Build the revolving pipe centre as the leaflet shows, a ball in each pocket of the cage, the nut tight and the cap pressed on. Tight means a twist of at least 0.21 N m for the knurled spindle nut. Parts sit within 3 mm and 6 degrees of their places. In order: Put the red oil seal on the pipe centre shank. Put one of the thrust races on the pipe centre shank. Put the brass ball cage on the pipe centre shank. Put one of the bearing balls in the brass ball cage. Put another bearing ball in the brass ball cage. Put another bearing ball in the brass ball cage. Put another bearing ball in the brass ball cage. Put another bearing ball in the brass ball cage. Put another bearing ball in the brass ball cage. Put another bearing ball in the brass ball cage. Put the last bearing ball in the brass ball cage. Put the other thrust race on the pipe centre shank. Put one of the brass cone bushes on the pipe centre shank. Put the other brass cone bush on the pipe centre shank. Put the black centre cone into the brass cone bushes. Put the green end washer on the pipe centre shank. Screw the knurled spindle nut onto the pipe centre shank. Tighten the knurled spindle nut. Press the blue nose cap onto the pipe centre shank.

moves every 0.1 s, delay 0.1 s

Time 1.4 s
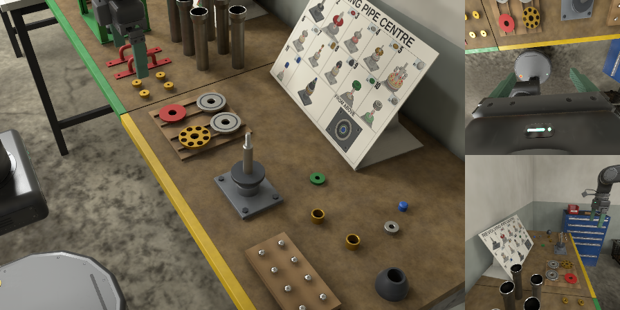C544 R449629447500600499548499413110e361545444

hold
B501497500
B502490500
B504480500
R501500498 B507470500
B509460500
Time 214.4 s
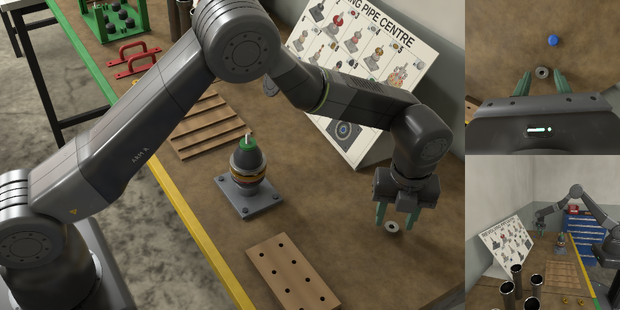C544 R574698405500600499598499481046e498588399

R499499501
hold
hold
R498502500
R498504499500500500497
R499506500500500500507
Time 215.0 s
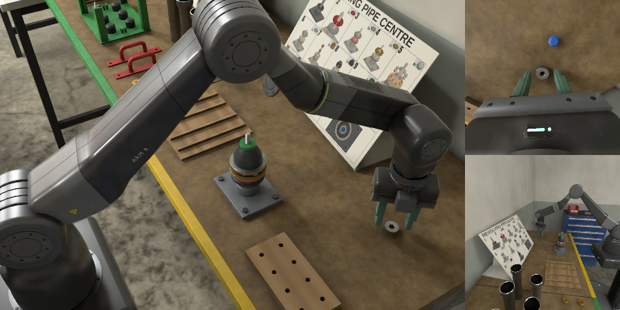C544 R574699405501600499598499481046e498588399

R499506500500500500505
R499504500
R498502500
R498501500
hold
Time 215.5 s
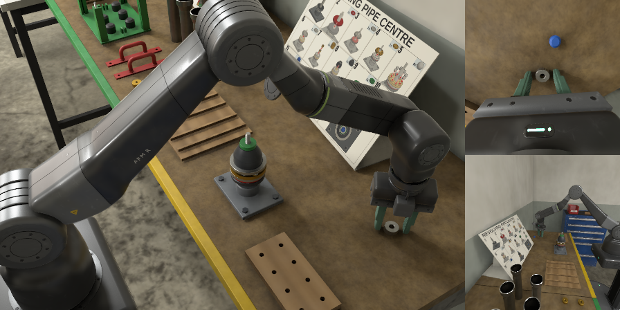C544 R574702405500600499598500481041e499589399

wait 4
R499500500500500500503
hold
hold
hold
R499499501500500500503
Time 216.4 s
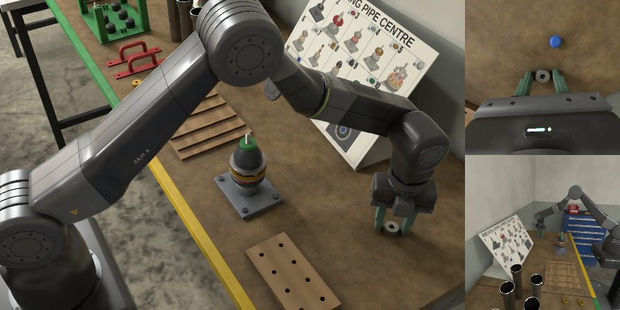C544 R574702405500600499598500481041e499590399

R499499501500500500496
R499499500
hold
R499499500500500499506
R499499500
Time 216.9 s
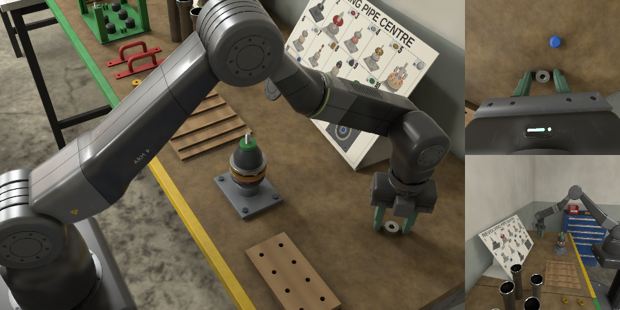C544 R574702405500600499598500481041e499590399

R499499500500500500500
R499499500
hold
R499499500500500500496
hold
R499500499500500500477
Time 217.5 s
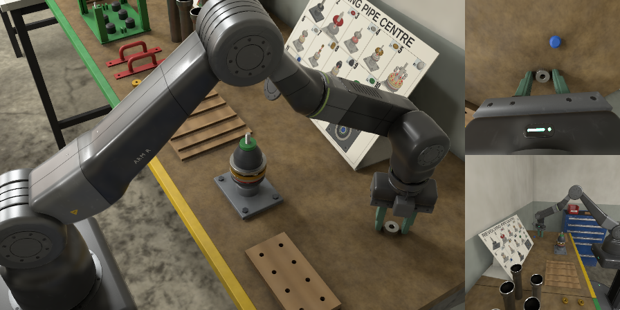C544 R574702405500600499598500481040e499590399

hold
hold
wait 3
R499493500500499500500
R499485500500498500500
R498476501500496500500
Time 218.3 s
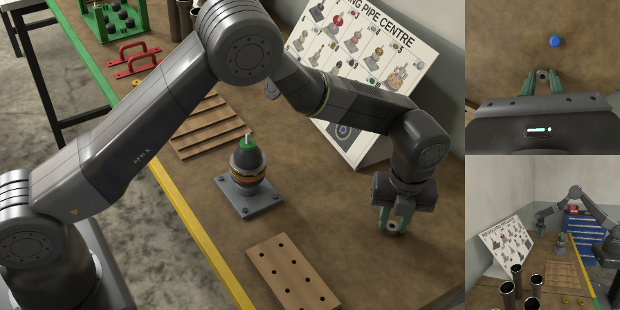C544 R574699405500600499598500483026e498588399

R495472501500494500500
R490471503500491500500
R484473504500489500500
R481476506500488500500
R479479508500488500500
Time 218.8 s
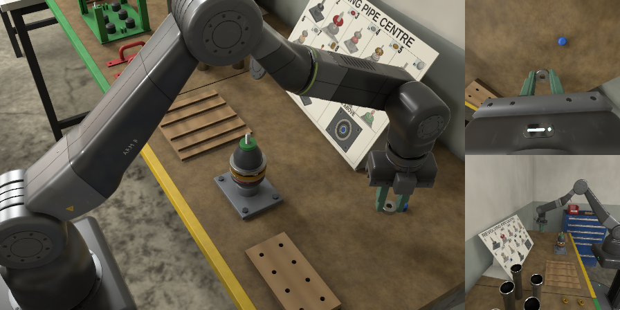C544 R569686406501600500600499498026e492580398

R478481510500487500500
R478481510500486500500
R478481509500486500500
R477482509500486500500
R477482510500486500500
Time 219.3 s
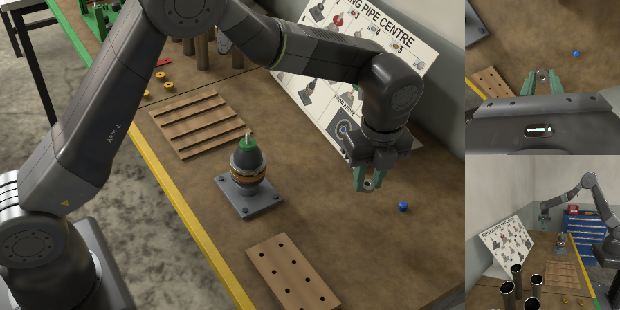C544 R557675411501600500597499526026e478568398

R477483509500487500500
R476483509500487500500
R475483509500486501500
R474483510500486501500
R474484510500486500500
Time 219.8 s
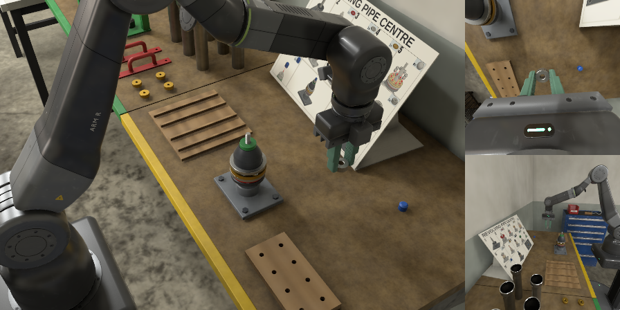C544 R543666416501600500586499550026e466560398

R474485510500485500500
R475485510500485500500
R475486511500486500500
R474487510500486500500
R473488510500486500500
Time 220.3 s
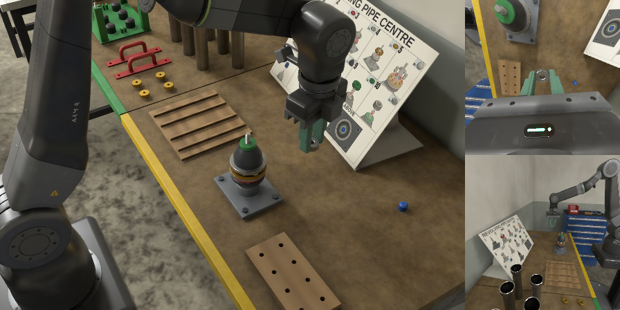C544 R530658422501600500569499572026e453554396

R473489509501485500500
R472491510501485501500
R472493510500486501500
R471496510500486500500
R471499510500485500500
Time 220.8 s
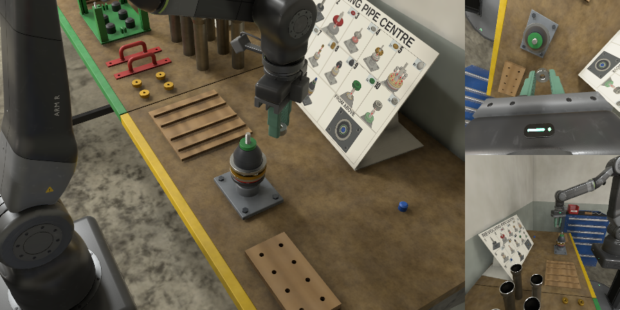C544 R516654427501600501549499587026e444551394

R471501510500486500500
R474503509500487500500
R481506505500491500500
R489508502500496500500
R496507502
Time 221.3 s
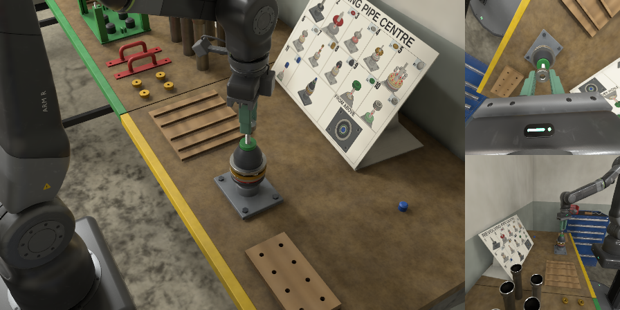C544 R503657431501600500528499596026e436548392

R500505501
R501503500
R500502499501500500500
hold
hold
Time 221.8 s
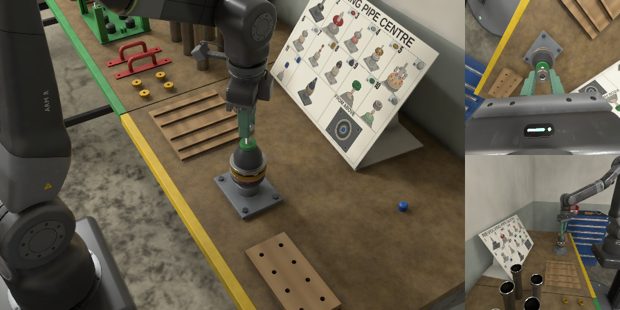C544 R503659431501600501528499596026e436549393

hold
hold
hold
hold
R500500499
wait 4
R500499499499500500500
R501500499
R500501500
R500501500
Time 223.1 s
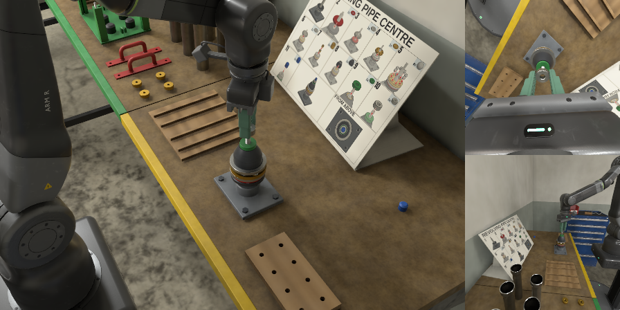C544 R504659431501600500528500596026e437549394

R499501500
hold
hold
R500501499
hold
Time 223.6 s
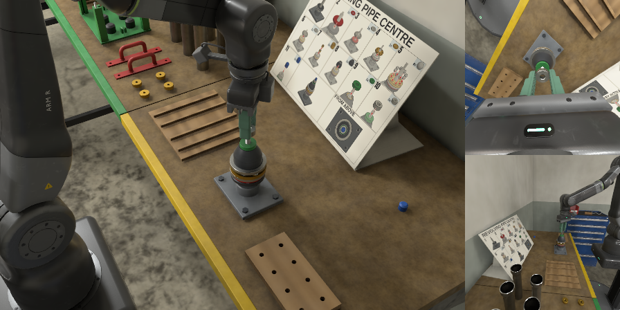C544 R504660432501600500528499596026e437549394

R500501500
R500501500
R499501499
hold
R500502499
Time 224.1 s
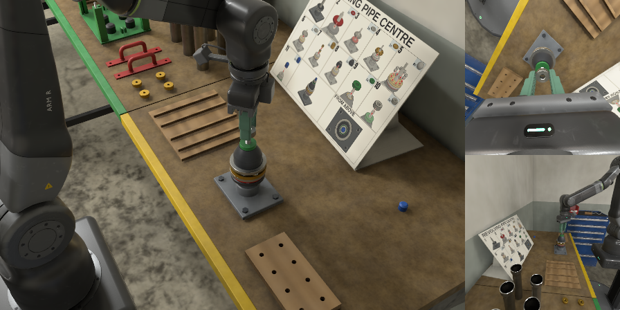C544 R504661432501600500528499596026e438549394

R500502499
R500502499
R500501500
hold
R500501500
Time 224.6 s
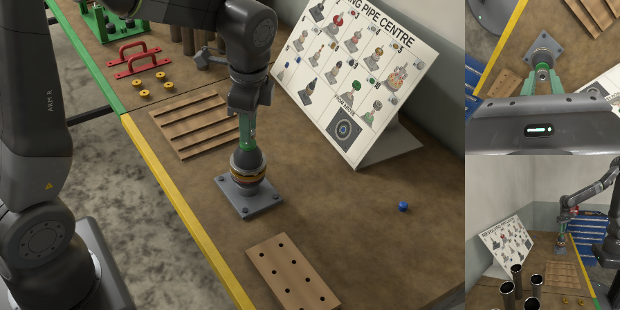C544 R504662432501600500528500596026e438549395

hold
R500502499
R500502499
R500502499
R500502499
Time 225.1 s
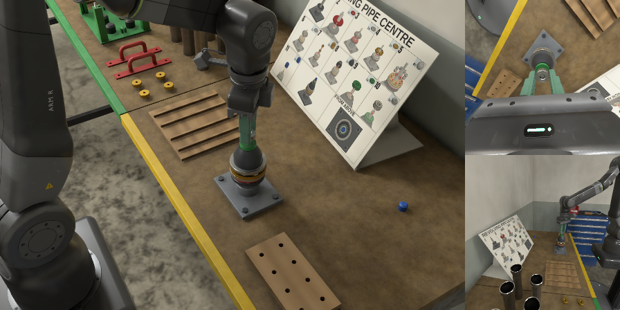C544 R504663432501600500528499596026e439550395

R500502499
R500502499
R500502499
R500502499
R500502499
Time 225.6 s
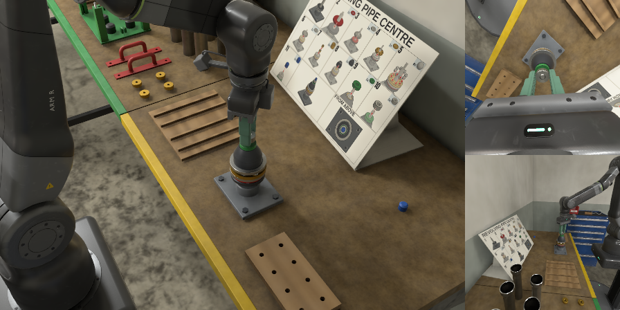C544 R504664431501600500528499596026e439550396

R500502499
R500499499
hold
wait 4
R500500499500503500500
R500500499500517500500
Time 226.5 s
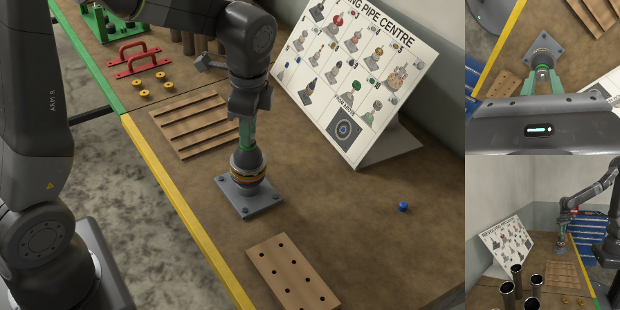C544 R504664432501600500529499596026e439550396

R500501499500531500500
R500501499500537500500
R500501499500538500500
R500501499500538500500
R500501499500539500500
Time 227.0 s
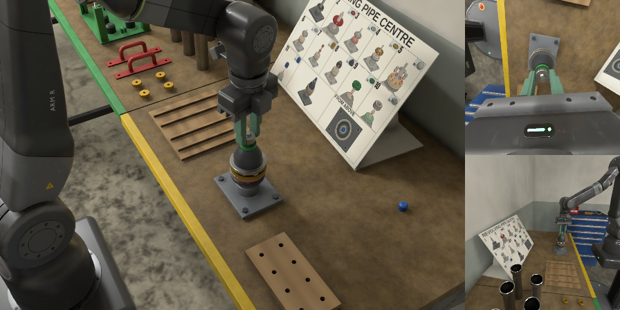C544 R503664432501600500577499564026e440550396

R500501499500539500500
R500501499500538500500
R499501499500538500500
R499501499500538500500
R499501499499538500500
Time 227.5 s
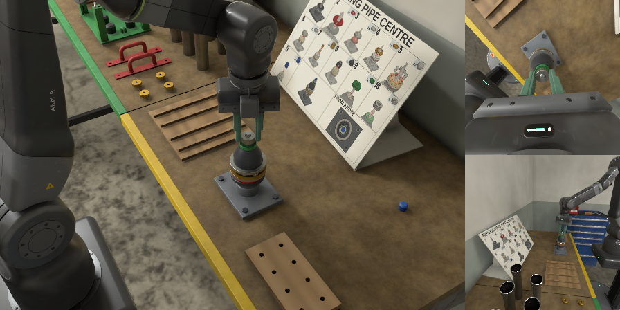C544 R503665432501600499600499496026e439550396

R499501499499538500500
R499501499500538500500
R499501499500539500500
R499501499500539500500
R499501499500538500500
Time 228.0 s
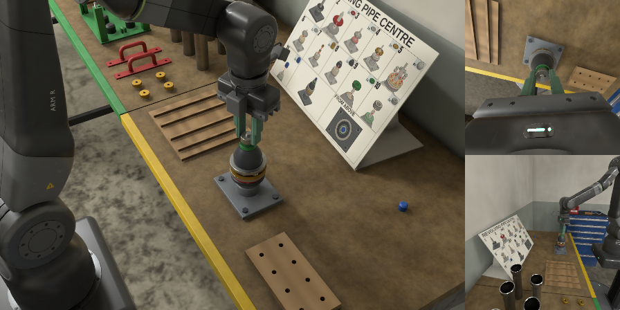C544 R503665432500600499573499431026e440550396

R499501499500538500500
R499501499500538500500
R499501499500538500500
R499501499500538500500
R499501499500538500500
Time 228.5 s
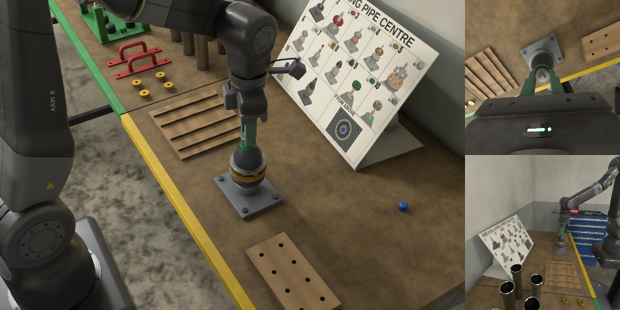C544 R503665432499600499503499400026e440550396

R499501499500539500500
R499501499500539500500
R499501499500538500500
R499501499500538500500
R499501499500538500500
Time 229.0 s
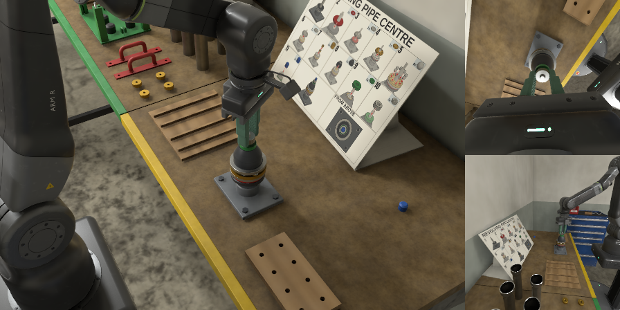C544 R504665432499600500441499419026e440550396

R499501500500538500500
R499501500500538500500
R499501500500538500500
R499501500500539500500
R499501500500539500500
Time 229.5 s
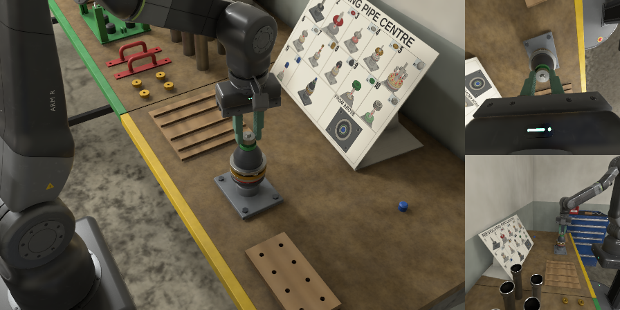C544 R504665432499600501401499485026e440550396

R499501500500538500500
R499501500500538500500
R499501500500535500500
R499501500500521500500
hold
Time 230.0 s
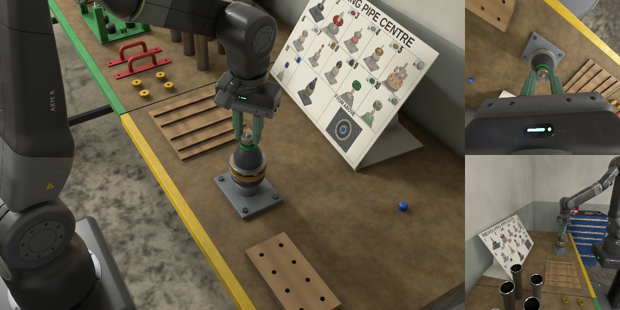C544 R504665432500600501410499544026e439550396

hold
R500500500500500500505
hold
hold
R499501500
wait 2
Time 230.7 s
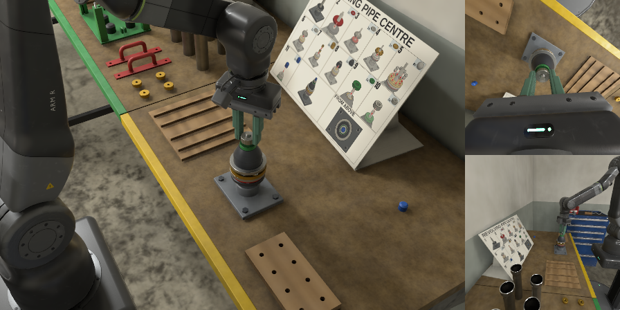C544 R504665432500600501411499545026e440550396

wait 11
R499500500500500500515
hold
hold
hold
hold
R500499499
hold
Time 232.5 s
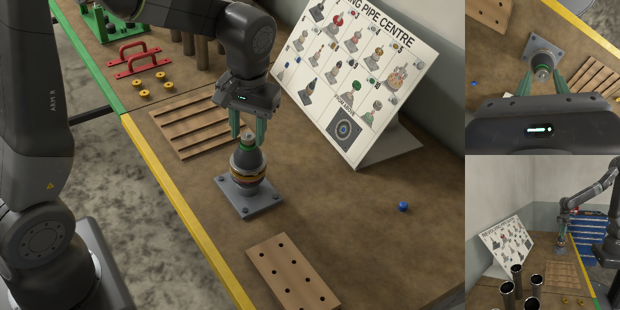C544 R504665432500600501410499545042e439550396

hold
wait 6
R499500500500497500500
R499500500500486500500
R499500499500475500500
R499499499500470500500
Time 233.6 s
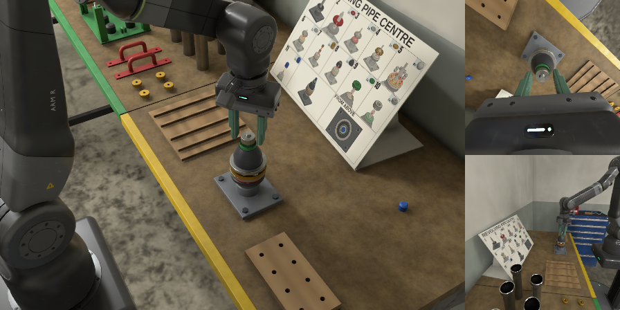C544 R504665432499600501403499525042e439550396

R500499499500470500500
R500499500500470500500
R500500500500470500500
R499500499501470500500
R499500499501470500500
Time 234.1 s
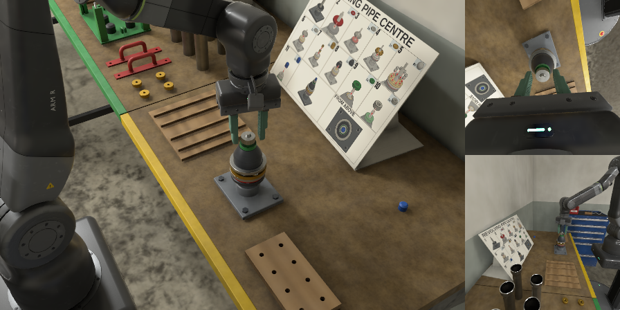C544 R504665432499600500404499474042e439550396

R500499499500470500500
R500499499500470500500
R499500499500470500500
R499500499500470500500
R499499500500469500500
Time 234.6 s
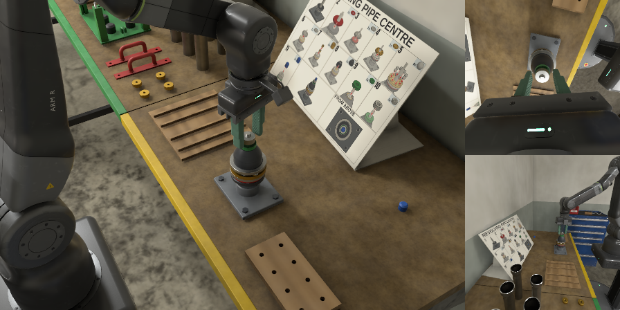C544 R504665432499600500434499425042e439550396

R500499500500469500500
R499500500500470500500
R499500499500470500500
R499499499500470500500
R499499500500470500500
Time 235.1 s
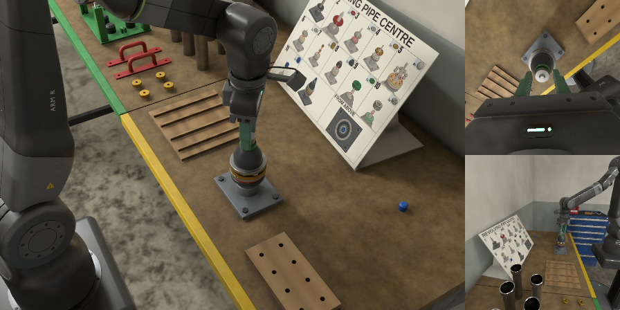C544 R503665432499600500486499401042e439550396

R499500500500470500500
R499500500500470500500
R500499499500470500500
R500499499500470500500
R500500499500470500500
